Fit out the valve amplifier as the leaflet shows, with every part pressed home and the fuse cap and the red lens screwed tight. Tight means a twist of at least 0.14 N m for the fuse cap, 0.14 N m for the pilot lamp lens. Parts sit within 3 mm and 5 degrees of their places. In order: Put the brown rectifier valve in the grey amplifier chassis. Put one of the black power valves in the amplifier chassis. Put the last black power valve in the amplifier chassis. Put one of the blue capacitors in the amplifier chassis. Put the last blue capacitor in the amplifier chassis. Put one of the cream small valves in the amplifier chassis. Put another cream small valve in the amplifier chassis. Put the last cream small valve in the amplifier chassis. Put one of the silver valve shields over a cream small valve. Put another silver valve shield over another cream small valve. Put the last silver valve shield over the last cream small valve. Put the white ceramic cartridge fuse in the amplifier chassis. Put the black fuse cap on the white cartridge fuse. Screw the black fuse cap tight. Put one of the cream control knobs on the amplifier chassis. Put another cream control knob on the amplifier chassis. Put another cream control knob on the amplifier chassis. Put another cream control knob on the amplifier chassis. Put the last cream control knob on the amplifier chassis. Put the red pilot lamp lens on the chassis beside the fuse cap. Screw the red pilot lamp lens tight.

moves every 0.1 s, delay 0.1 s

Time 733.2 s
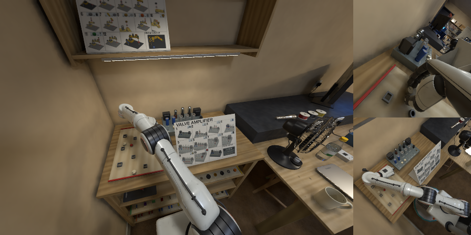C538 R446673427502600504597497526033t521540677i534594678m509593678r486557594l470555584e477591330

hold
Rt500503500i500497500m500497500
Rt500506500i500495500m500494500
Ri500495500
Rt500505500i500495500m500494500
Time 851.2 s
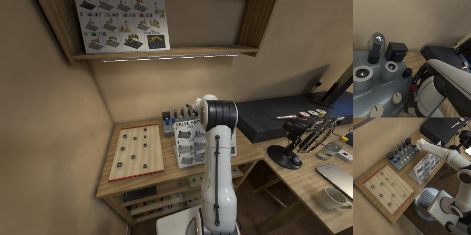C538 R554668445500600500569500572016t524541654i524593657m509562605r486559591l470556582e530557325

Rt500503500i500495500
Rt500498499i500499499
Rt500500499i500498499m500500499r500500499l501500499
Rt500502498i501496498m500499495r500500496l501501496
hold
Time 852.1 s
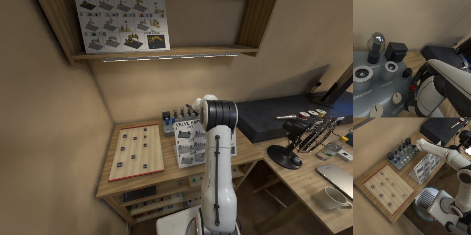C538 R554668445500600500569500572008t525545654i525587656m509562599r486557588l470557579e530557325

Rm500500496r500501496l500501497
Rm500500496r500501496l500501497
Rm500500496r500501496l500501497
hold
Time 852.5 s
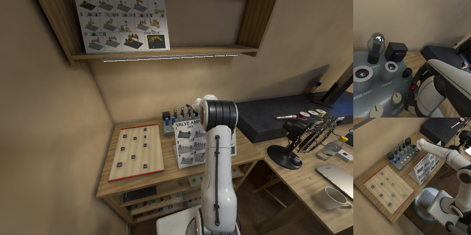C538 R554668445500600500569500572008t525545654i525587656m509561593r486558583l470558575e530557325

Rm500502498r499502498l500501498
hold
Rm500502498r499502499
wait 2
Ri500497499m500500502r500499501l500500501
Rt500496500i500504500m500499504r500499503l500499502
Rt499495500i501505500m500499505r500499504l501499503
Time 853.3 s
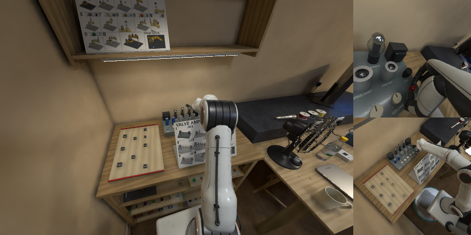C538 R554668445500600500569500572009t525545654i525587656m509564589r485560580l469559573e530557325

Rt494497500i506503500l501499503
Rt488501500i512498500m500500503r500500503
Rt484506500i514494500m500500503l501500502
Rt488508500i510493500r500500502
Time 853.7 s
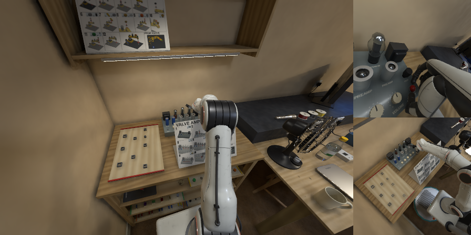C538 R554668445500600500569500572014t518542654i532591657m509563594r486559584l469558576e530557325

Rt495507500i504494500m500500502r500499502l500500502
Rt502507499i498492498
Rt506507498i496491497m500500501
Rt506505499i496493497m500500501r500500501
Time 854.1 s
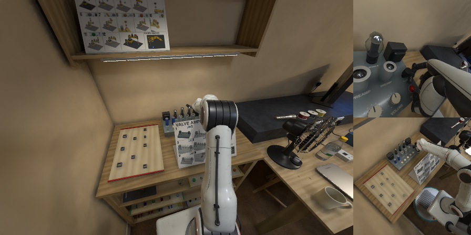C538 R554668445500600500570500572003t507549654i542585657m509563597r486559587l469558578e530557325

Ri497496499l501500501
Rt506502499i495497498m500500501
Rt508501499i494498498r500500501
Rt511500499i493499498
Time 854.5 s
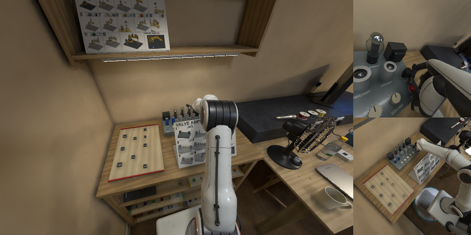C538 R554668445500600500570500572000t509552654i538582656m509563598r486558588l470558579e530557325

Rt512501498i493498497
Rt512502498i493497498
Rt511503498i494496498m500500501
Rt510504498
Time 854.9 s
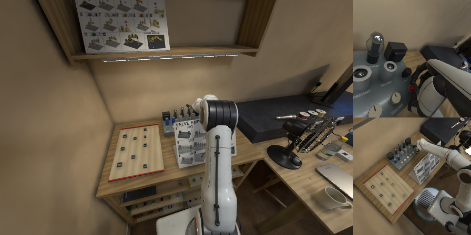C538 R554668445500600500569500572006t518547654i529586656m509563598r486558588l470558580e530557325

Rt506499500i498501500
Rt504496500i499504500
Rt503495500i500505499
Rt497496500i502503499
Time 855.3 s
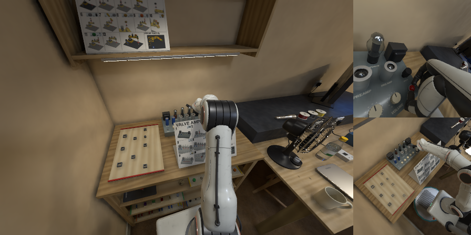C538 R554667445500600500569500572009t524545654i525588657m509563599r486558588l470558580e530557325

Rt489499500i509500500
Rt483504500i514496500
Rt484508500i514493500
Rt492508500i508493500
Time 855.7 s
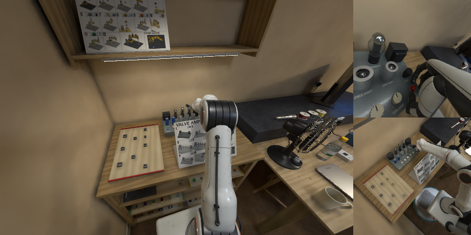C538 R554668445500600500569500572013t515542654i534590656m509563599r486558588l470558580e530557325

Rt499508499i501493499
Rt504508499i496491498
Rt505507499i495491497
Rt505503499i496495498
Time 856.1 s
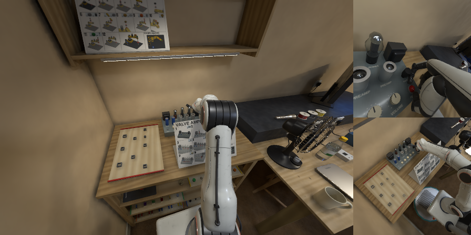C538 R554668445500600500570500572000t508552653i540582656m509563599r486558588l470558580e530557325

Rt506502499i496497498
Rt508501499i495498498
Rt510500499i494498498
Rt512500499i493498498
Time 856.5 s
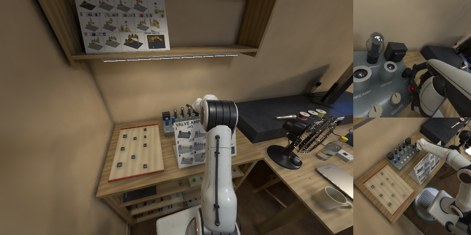C538 R554668445500600500569500572000t509551654i537582656m509563599r486558588l470558580e530557325

Rt513501498i493498497
Rt512503498i493497498
Rt510504498
R498499500t508505498
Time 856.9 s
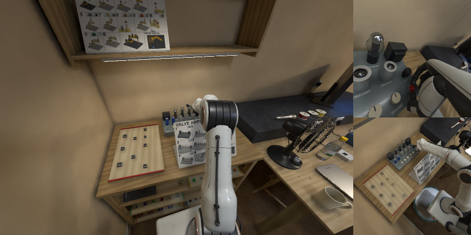C538 R554668445500600500569500572007t520546654i528586656m509563599r486558588l470558580e530557325

Rt504497501i499503500
Rt503495501i499505500
R498499500t500495500i500505499
Rt493497500i507502500
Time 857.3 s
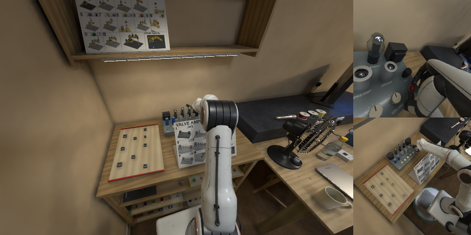C538 R554667445500600500569500572009t525545654i525588657m509563599r486558588l470558580e530557325

Rt485502500i513497500
Rt483507500i516493500
Rt488508500i510493500
Rt496508499i503493499
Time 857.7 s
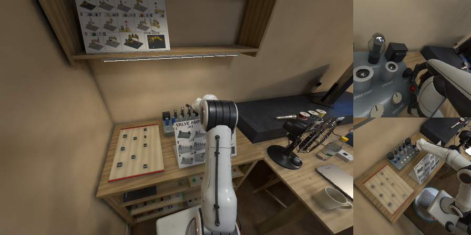C538 R554667445500600500569500572011t512544654i538588657m509563599r486558588l470558580e530557324

Rt503507499i497492498
Rt506507499i495491497
Rt506504500
Ri497497499
